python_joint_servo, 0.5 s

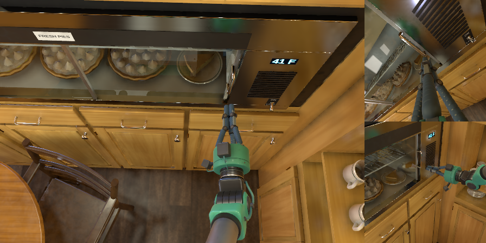R joints 28 8 38 97 -37 -49 25, 862 -297 475, 99 -2 -15, -3 -100 -6, 2. Torso joints 271. Camera 488 -158 1349, 35 0 -94, 3 -100 1
arm.servo_j([0.494, 0.134, 0.658, 1.687, -0.645, -0.848, 0.440])
arm.gripper.move(0.002)
torso.move(0.271)

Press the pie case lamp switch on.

arm.servo_j([0.558, 0.206, 0.712, 1.672, -0.561, -0.987, 0.519])
arm.gripper.move(0.000)
